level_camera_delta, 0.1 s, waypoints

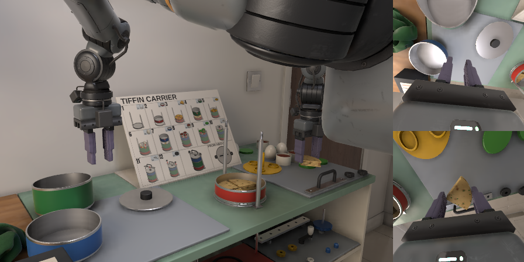R 358 329 1065, 0 100 0, 88 0 48, 60. L -221 243 771, 0 100 0, 80 0 60, 30. Base. Camera 414, 0 23 97, 100 -1 0

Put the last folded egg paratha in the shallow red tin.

R488500489499510500496 L500500500500500500500
